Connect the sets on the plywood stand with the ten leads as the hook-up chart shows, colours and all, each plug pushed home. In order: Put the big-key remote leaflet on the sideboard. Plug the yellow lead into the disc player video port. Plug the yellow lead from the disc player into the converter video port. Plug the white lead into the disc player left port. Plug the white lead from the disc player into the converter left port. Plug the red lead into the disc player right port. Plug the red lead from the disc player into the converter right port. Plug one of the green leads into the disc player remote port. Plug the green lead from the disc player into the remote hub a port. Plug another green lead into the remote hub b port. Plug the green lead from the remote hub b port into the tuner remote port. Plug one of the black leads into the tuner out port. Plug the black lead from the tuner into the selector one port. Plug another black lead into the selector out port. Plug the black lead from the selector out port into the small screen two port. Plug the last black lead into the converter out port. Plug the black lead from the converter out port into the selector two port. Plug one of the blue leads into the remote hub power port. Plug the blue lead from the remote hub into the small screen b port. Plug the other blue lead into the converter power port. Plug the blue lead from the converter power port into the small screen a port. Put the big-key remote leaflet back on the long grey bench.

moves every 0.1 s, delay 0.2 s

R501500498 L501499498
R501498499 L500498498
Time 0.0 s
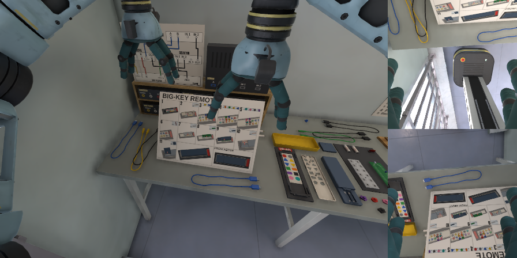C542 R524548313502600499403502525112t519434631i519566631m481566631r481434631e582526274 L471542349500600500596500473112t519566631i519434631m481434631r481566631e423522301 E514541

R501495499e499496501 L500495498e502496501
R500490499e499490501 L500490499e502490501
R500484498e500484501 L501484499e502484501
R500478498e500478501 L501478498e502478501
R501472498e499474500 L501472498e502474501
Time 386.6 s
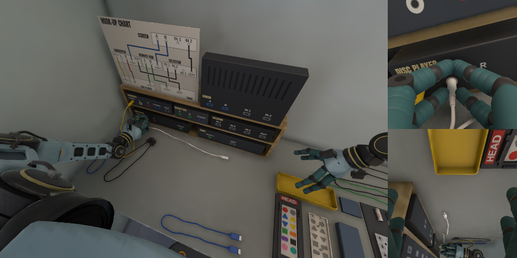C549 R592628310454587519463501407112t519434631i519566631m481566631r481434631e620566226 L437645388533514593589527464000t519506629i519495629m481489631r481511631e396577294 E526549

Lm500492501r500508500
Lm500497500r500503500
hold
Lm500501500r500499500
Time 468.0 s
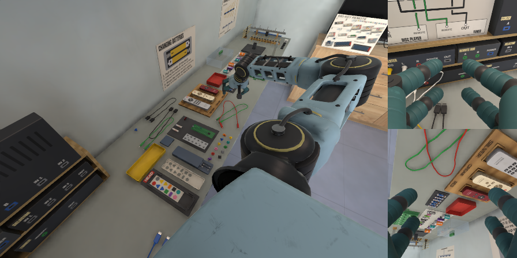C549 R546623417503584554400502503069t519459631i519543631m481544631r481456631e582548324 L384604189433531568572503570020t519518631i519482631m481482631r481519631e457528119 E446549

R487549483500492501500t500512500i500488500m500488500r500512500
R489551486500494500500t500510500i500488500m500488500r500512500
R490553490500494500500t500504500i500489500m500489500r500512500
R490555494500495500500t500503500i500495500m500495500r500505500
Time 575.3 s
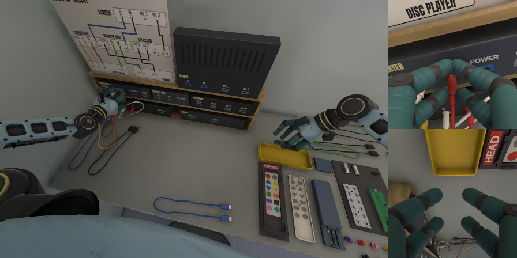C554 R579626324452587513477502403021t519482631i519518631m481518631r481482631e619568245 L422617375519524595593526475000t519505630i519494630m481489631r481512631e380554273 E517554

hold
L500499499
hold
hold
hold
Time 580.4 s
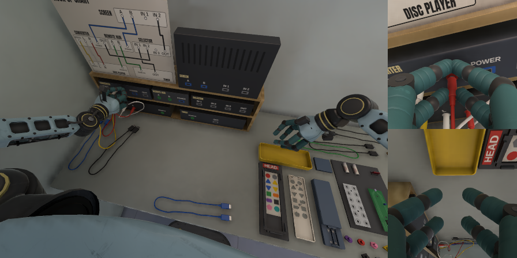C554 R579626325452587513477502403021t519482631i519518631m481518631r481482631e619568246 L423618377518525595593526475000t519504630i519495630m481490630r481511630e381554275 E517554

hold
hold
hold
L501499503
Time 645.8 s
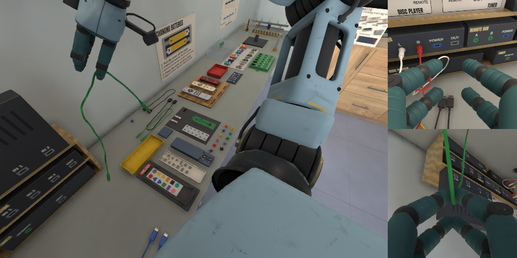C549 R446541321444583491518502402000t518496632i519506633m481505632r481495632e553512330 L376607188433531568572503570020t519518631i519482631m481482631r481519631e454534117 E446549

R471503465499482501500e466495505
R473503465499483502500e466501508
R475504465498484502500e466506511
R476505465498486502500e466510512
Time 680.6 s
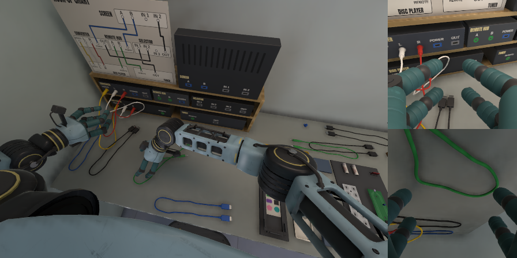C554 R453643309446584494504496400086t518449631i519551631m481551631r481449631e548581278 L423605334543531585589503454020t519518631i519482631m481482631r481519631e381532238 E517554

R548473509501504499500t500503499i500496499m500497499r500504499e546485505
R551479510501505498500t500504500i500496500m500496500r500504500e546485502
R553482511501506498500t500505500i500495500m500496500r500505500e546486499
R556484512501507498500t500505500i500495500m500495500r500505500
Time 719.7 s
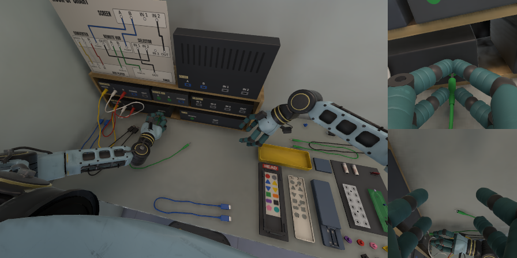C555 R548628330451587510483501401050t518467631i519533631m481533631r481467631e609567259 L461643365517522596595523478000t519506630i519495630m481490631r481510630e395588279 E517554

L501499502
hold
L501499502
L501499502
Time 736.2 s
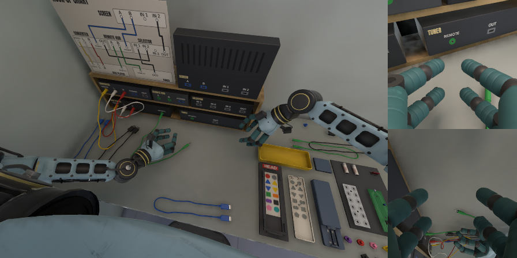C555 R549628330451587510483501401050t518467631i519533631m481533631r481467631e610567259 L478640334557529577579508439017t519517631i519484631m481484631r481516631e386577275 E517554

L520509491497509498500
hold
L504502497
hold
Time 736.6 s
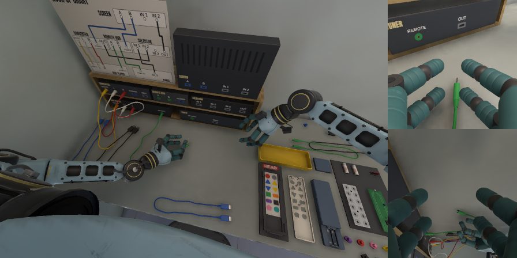C555 R548628330451587510483501401050t518467631i519533631m481533631r481467631e609567259 L487644330568530567569503428018t519517631i519483631m481484631r481516631e389582275 E517554

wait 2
L501500500t500499500i500501500
L502500501500501500500
L503501501500502501500t500498499i500504499m500503499r500497499
L503503502499503501500t500499500i500501500m500501500r500499500
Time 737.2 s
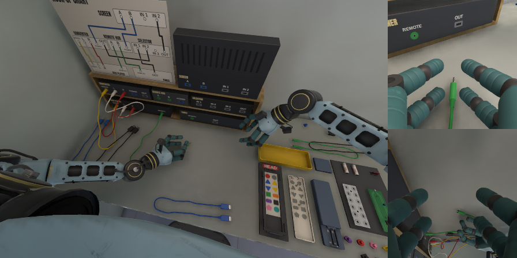C555 R549628330451587510483501401050t518467631i519533631m481533631r481467631e609567259 L488644330569531566569502427017t519517631i519483631m481484631r481516631e390583275 E517554

L504504502499503502500t500501500m500499500r500501500
L503505502499503502500t500498500i500504499m500504499r500496499
L503505501499503502500t500500501i500499500m500500501r500500501
L502506501499503502500i500499500
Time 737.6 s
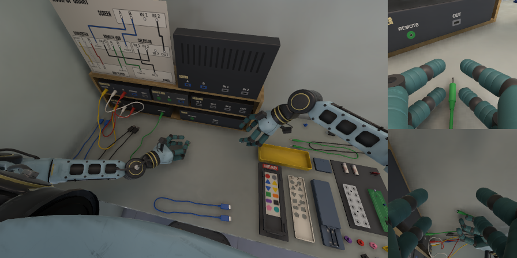C555 R549628330451587510483501401050t518467631i519533631m481533631r481467631e609567259 L489646331570532563566503425014t519516631i519485631m481485631r481515631e390583276 E517554

L502507500
L501507500m500499500r500501500
L501506500
L500505500
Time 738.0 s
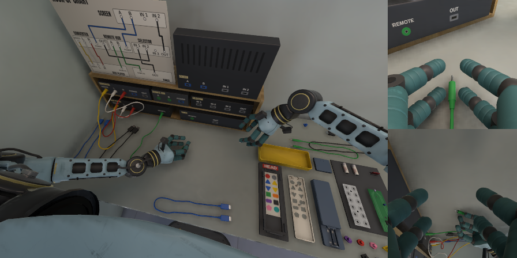C555 R549628330451587510483501401050t518467631i519533631m481533631r481467631e609567259 L490648331571534561564503423015t519516632i519485631m481485631r481515631e391584276 E517554

hold
L500502499
hold
hold
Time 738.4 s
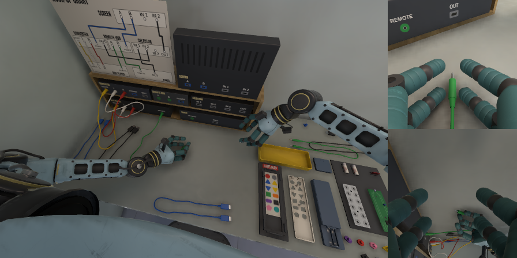C555 R549628330451587510483501401050t518467631i519533631m481533631r481467631e609567259 L490649331571534561564503423015t519516632i519485631m481485631r481515631e392585276 E517554

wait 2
L502500500
Lt500494499i500504500m500505500r500495500
L502500500
Lt500494500i500504500m500505500r500495500
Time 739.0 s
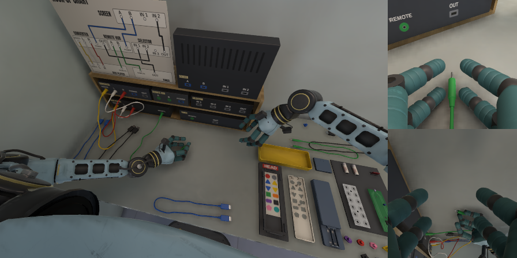C555 R549628330451587510483501401050t518467631i519533631m481533631r481467631e609567259 L490650332571534561564503423015t519515632i519485631m481485631r481515631e392585276 E517554

L501500499t500495500i500504500m500505500r500495500
Lt500495500i500504500m500501500r500499500
Lt500495500i500504501
Lt500497500i500504500m500500499
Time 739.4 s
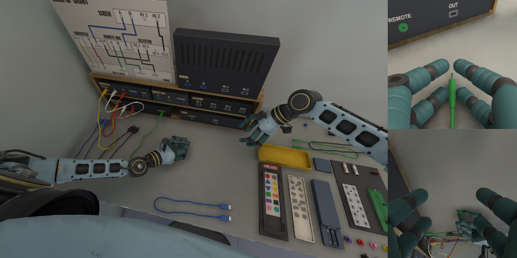C554 R549628330451587510483501401050t518467631i519533631m481533631r481467631e609567259 L490650332571534561564503423001t519507631i519490631m481489632r481511632e392586277 E517554

Lt500499500m500502499r500498499
Lt500497498i500505497m500507497r500493497
Lt500496498i500506497m500509497r500491497
Lt500495498i500506497m500509497
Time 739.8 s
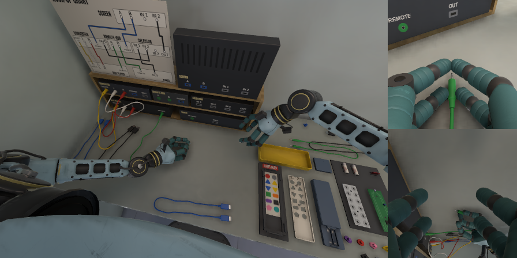C554 R549628330451587510483501401050t518467631i519533631m481533631r481467631e609567259 L491650332571534561564503423000t519505632i519492632m481488631r481511631e392586277 E517554

Li500506497
Lt500496498
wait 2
L499494500
L497488501
L491486502502499500500
L482487502503497501500
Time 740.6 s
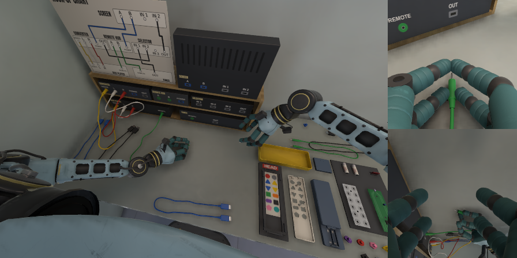C555 R549628330451587510483501401050t518467631i519533631m481533631r481467631e609567259 L490650332571534561564503423000t519504631i519492631m481489631r481510631e392586277 E517554

L472491502504496502500
L463493503505496502500
L456494504505496502500
L452493506505496502500
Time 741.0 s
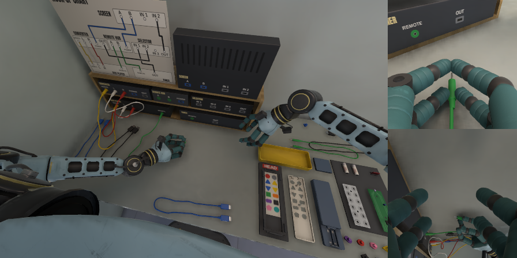C555 R548628330451587510483501401050t518467631i519533631m481533631r481467631e609567259 L484645333569534564566506425000t519504631i519492631m481489631r481510631e388579276 E517554

L450494508505495503500
L450495510505495503500
L452497511505495503500
L455498513505494504500
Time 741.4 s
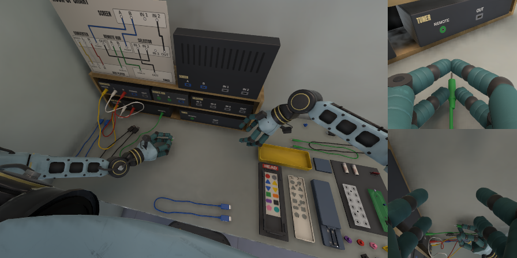C555 R549628330451587510483501401050t518467631i519533631m481533631r481467631e610567259 L469644335565532569569512429000t519504631i519492631m481490631r481510631e384570274 E517554

L458499516505493505500
L460499518505492505500
L460499521505492505500
L460498521504493505500
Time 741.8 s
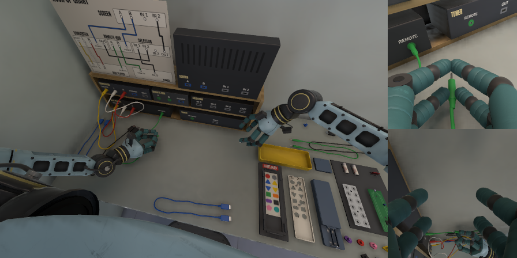C555 R549628330451587510483501401050t518467631i519533631m481533631r481467631e610567259 L454643340559531574573518434000t519504631i519492631m481490631r481510631e382564274 E517554

L460501521503493505500
L462505520503494504500
L468508517502495502500
L475508513501496501500
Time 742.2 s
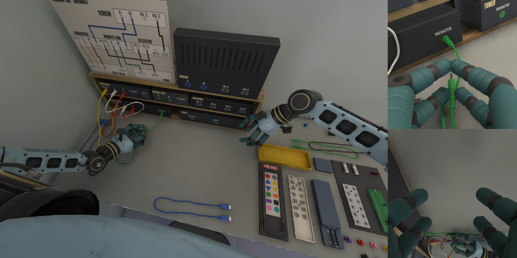C555 R549628330451587510483501401050t518467631i519533631m481533631r481467631e610567259 L443643346552531579576524440000t519504631i519492631m481490631r481511631e382562274 E517554

L485506508
hold
hold
hold
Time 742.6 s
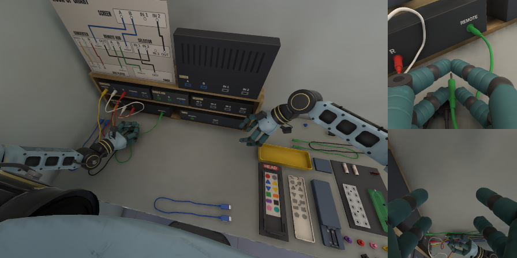C555 R549628330451587510483501401050t518467631i519533631m481533631r481467631e610567259 L434646351548530582579526444000t519504631i519492631m481490631r481511631e382563274 E517554

hold
L500500499
L500501499
L500502498
hold
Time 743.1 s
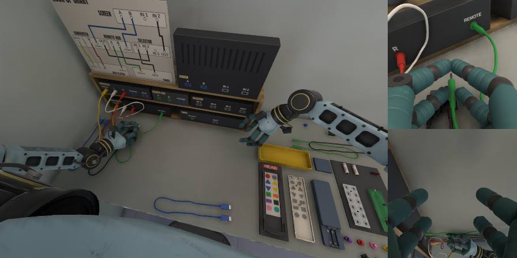C555 R549628330451587510483501401050t518467631i519533631m481533631r481467631e610567259 L433647352548530582579526445000t519504631i519492631m481490631r481511631e382564274 E517554

Lt500499499i500504498m500505498r500494497
L501500499t500504500i500499500m500501499r500499499
Lt500507501i500496501m500498500r500502500
Lt500507501
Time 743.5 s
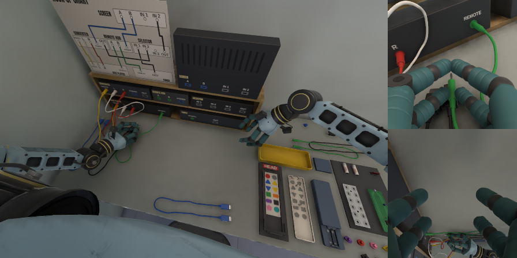C555 R549628330451587510483501401050t518467631i519533631m481533631r481467631e610567259 L433647351548530582579526445000t519505631i519492631m481490631r481511631e382564274 E517554

Li500496500m500498500
Lt500502500i500498500
hold
hold
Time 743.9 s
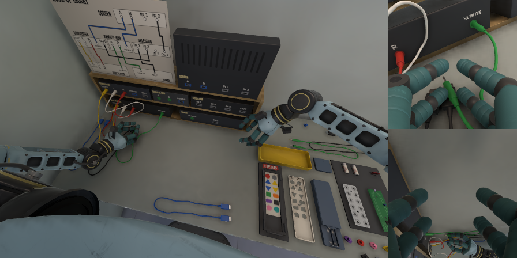C555 R549628330451587510483501401050t518467631i519533631m481533631r481467631e610567259 L433647352548530582579526445008t519513632i519488631m481487631r481513632e382564274 E517554

Lm500501500
hold
hold
hold
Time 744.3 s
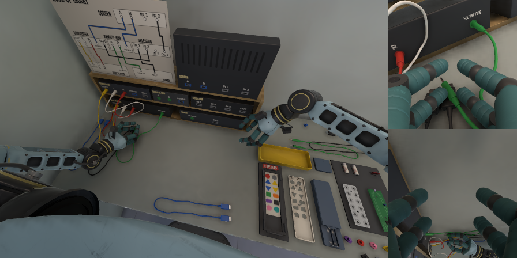C555 R549628330451587510483501401050t518467631i519533631m481533631r481467631e610567259 L433647352548530582579526445008t519513631i519488631m481487631r481513632e382564274 E517554

L500500498501499499500
L500501498502499499500r500499499
L500501498503499498500
L500501498504499498500
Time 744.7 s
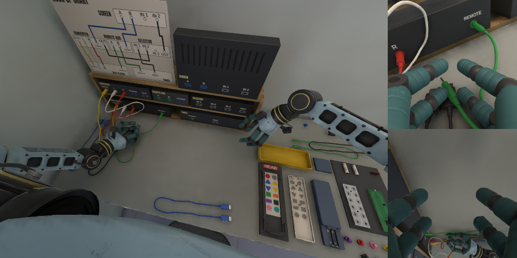C555 R549628330451587510483501401050t518467631i519533631m481533631r481467631e610567259 L433647351547530583579526445008t519513631i519488631m481487631r481513632e382565274 E517554

L500502498504499498500
L500502498504499498500
hold
Lm500502499
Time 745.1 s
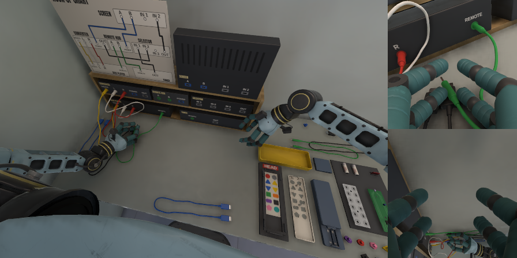C555 R549628330451587510483501401050t518467631i519533631m481533631r481467631e610567259 L433648351547525585580527447008t519513631i519488631m481487631r481513631e383567274 E517554

hold
hold
hold
L500499499500498500500
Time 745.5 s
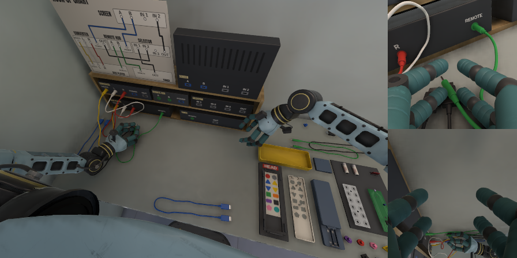C555 R549628330451587510483501401050t518467631i519533631m481533631r481467631e610567259 L433648351547524585581527448008t519513631i519488631m481487631r481513631e383568274 E517554

L500499499500495500500m500503499
L500499499500491500500
L501499499500488500500
L502499499500486500500r500498500
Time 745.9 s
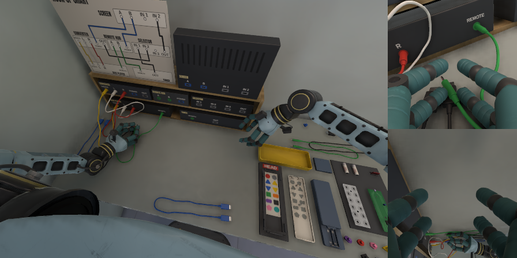C555 R549628330451587510483501401050t518467631i519533631m481533631r481467631e610567259 L433648351545524586582527450008t519513631i519488631m481487631r481513631e383568274 E517554

L502499499501485500500
L502499499500485500500
L502499499500484500500
L502499499500484500500r500497499
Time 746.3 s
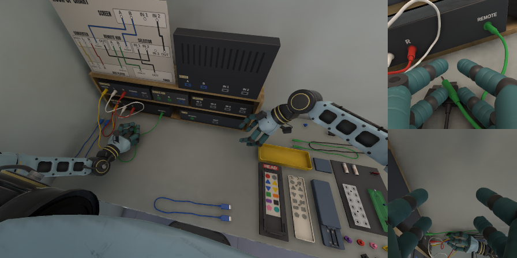C555 R549628330451587510483501401050t518467631i519533631m481533631r481467631e610567259 L433648352531523592589527463009t519513631i519488631m481488631r481513632e383570273 E517554

L502500499500484500500
L501500499500485500500
L501500499500485500500
L501499499500487500500
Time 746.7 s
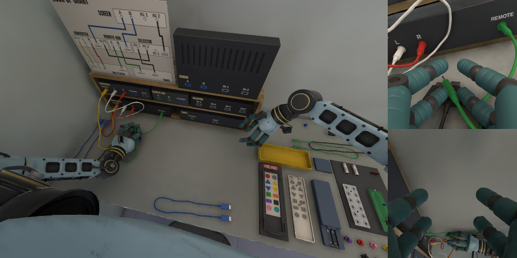C555 R549628330451587510483501401050t518467631i519533631m481533631r481467631e610567259 L433648352515523596594527479009t519513631i519488631m481488631r481513631e384573273 E517554

L502499499500489500500r500498499
hold
hold
Lm500502500r500498499
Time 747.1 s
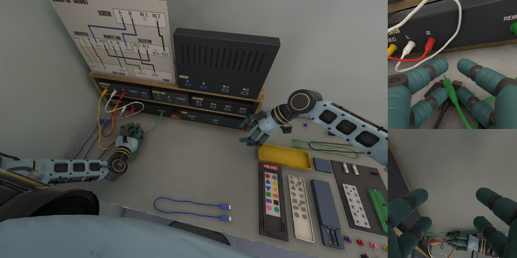C555 R549628330451587510483501401050t518467631i519533631m481533631r481467631e610567259 L433648352501524597596526492009t519513631i519488631m481488631r481512631e386578272 E517554

hold
hold
hold
hold
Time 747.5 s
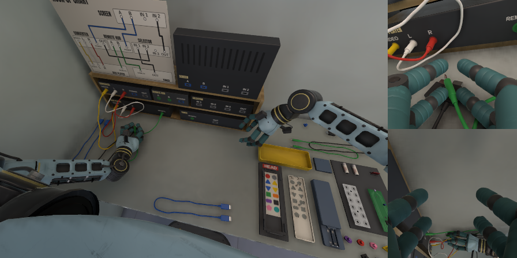C555 R549628330451587510483501401050t518467631i519533631m481533631r481467631e610567259 L433648352500524597596527494009t519513631i519488631m481488631r481512631e386579272 E517554

Lm500502499
hold
L500499499500499500500
L501499499500498500500
L501499499500495499500
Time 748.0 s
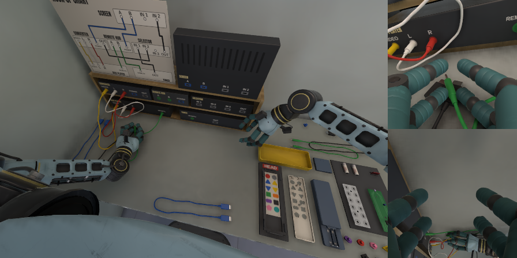C555 R549628330451587510483501401050t518467631i519533631m481533631r481467631e610567259 L433648352500524597596527494009t519513631i519488631m481488631r481512631e386579272 E517554

L501499500500493498500
L501499500501490498500
L500499501501489498500
L501499500500488498500
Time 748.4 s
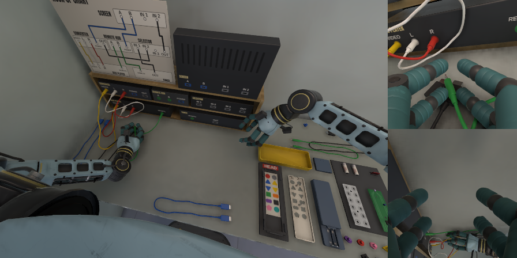C555 R549628330451587510483501401050t518467631i519533631m481533631r481467631e610567259 L433648352496524597597526498009t519513631i519488631m481488631r481512631e387580272 E517554

L500499500500488498500m500501499
L501499500500488498500
L500499500500490498500r500499500
L500499500500492499500
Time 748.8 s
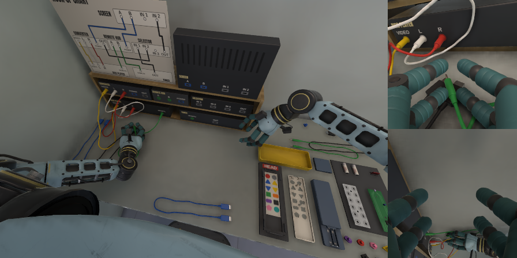C555 R549628330451587510483501401050t518467631i519533631m481533631r481467631e609567259 L433648353483524596597523512009t519513631i519488631m481488631r481512631e390585272 E517554

hold
hold
hold
hold
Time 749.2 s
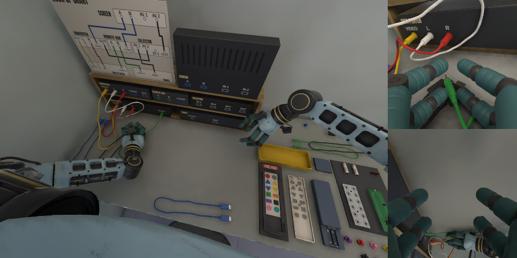C555 R549628330451587510483501401050t518467631i519533631m481533631r481467631e609567259 L433648353476524594596522519009t519513631i519488631m481488631r481512631e391587272 E517554

hold
hold
Lm500501500
hold
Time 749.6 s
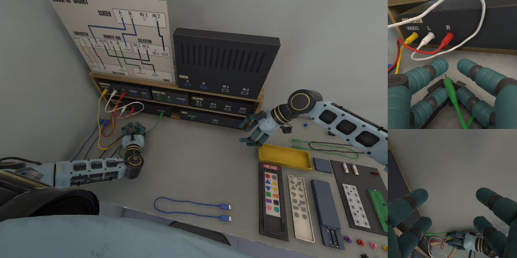C555 R549628330451587510483501401050t518467631i519533631m481533631r481467631e609567259 L433648353475524594595522520009t519513631i519488631m481488631r481513631e392588272 E517554

Lt500501500i500498500m500499500r500500499
Lr500501499
hold
Lr500501500
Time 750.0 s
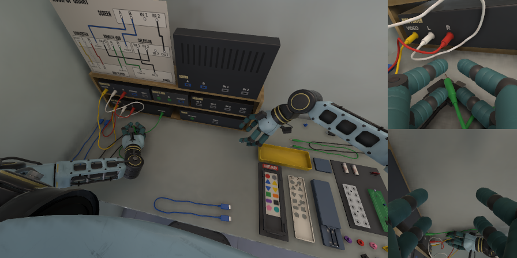C555 R549628330451587510483501401050t518467631i519533631m481533631r481467631e609567259 L433648353475524594596522520010t519513631i519487631m481487631r481513631e392588272 E517554

hold
hold
hold
hold
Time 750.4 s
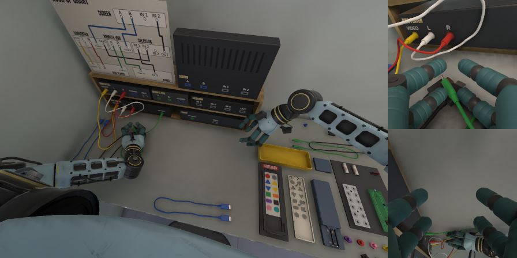C555 R549628330451587510483501401050t518467631i519533631m481533631r481467631e610567259 L433648353475524594596522520011t519514631i519486631m481487631r481514631e392588272 E517554

Lt500498500i500503500m500502501r500499501
Lt500497499i500504499m500503499r500498499
Lt500498500i500501500m500501500r500499500
Lt500497499i500503499m500504499r500497499
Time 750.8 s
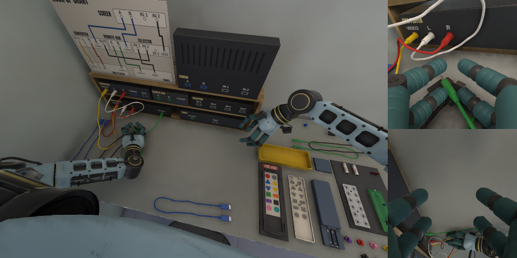C555 R549628330451587510483501401050t518467631i519533631m481533631r481467631e610567259 L433648353475524594596522520008t519512631i519488631m481488631r481513631e392588272 E517554

Lt500497499i500504499m500505499r500495499
L501499499t500501500i500500501m500501500r500498500
L502499498
L502499497t500502501i500498501r500498500e501500503
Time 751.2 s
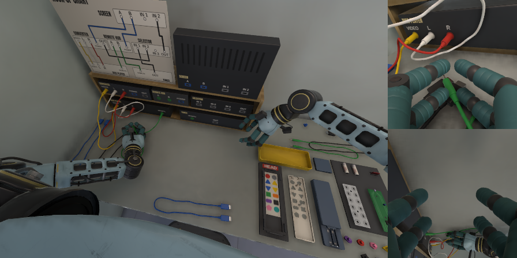C555 R549628330451587510483501401050t518467631i519533631m481533631r481467631e610567259 L433648353475524594595522520002t519509630i519491630m481489631r481512631e392588272 E517554

L502500497
L502500497r500497500
L502499497m500502500
L502499497
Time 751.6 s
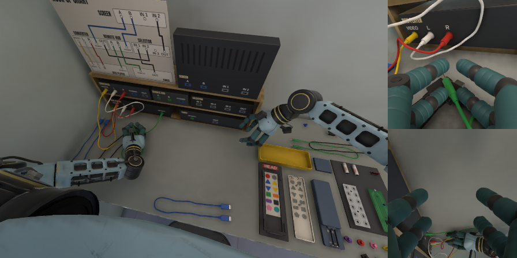C555 R549627330451587510483501401050t518467631i519533631m481533631r481467631e609567259 L434648353475524594595522520006t519512631i519489631m481488631r481512631e392588273 E517554

hold
hold
Lm500503499
Lr500497499
hold
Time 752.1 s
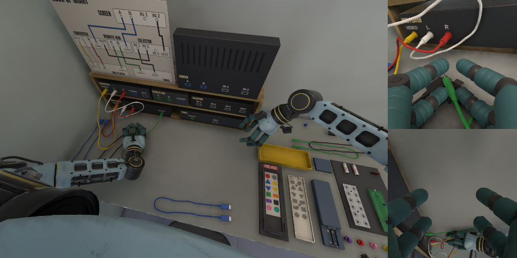C555 R549627330451587510483501401050t518467631i519533631m481533631r481467631e610567259 L434648352475524594595522520007t519511631i519489631m481488632r481512632e392588273 E517554

hold
Lt500503500i500497500m500500499r500501499
hold
Lm500499499r500502499
Lm500499499r500501499
Lm500498500
